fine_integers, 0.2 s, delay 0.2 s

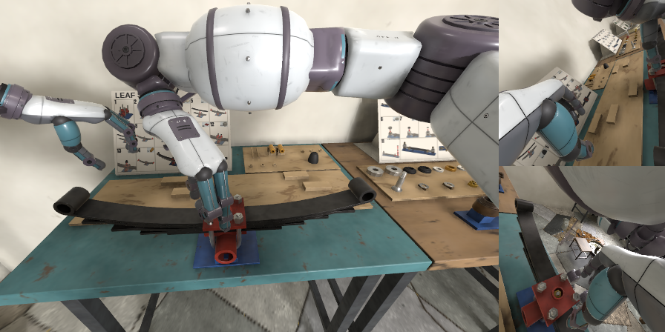R 542 53 148, 0 0 -100, -82 -57 0, 61, tips 21 7 155, 26 111 157, 7 67 132. L 719 298 169, 17 -20 -97, -63 73 -26, 57, tips 21 -19 153, 30 -97 155, 6 -96 155. Base. Head -4 31. Camera 271 -6 390, 85 -6 -52, -7 -100 0
54173,5333,14779,-27797,14618,43,6131,2122,722,15535,2605,11124,15728,680,6660,13222,71855,29797,16947,-10520,28377,-3775,5699,2132,-1902,15286,2987,-9672,15477,584,-9610,15472,0,0,0,-695,5418

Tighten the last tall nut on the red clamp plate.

54166,5337,14787,-27795,14622,46,11900,2125,-1407,15197,3374,13020,15364,909,13000,15425,71845,29801,16947,-10520,28377,-3775,5667,2129,-1928,15284,2984,-9662,15476,583,-9604,15473,-7,-13,-2,-691,5419
